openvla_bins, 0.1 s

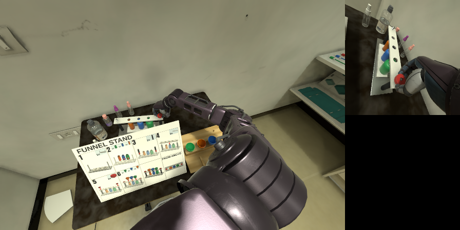R -71 2 772, 1 62 79, -87 -38 30, 21, tips 11 23 104, 20 57 105, 5 56 104, -8 33 51, -17 33 46. Base. Head -42 52. Camera 742, 0 -61 -79

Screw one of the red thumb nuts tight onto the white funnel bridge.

128 128 128 129 132 132 20 128 128 128 128 128 128 128 128 128 128 128 128 128 128 127 128 128 128 128 128
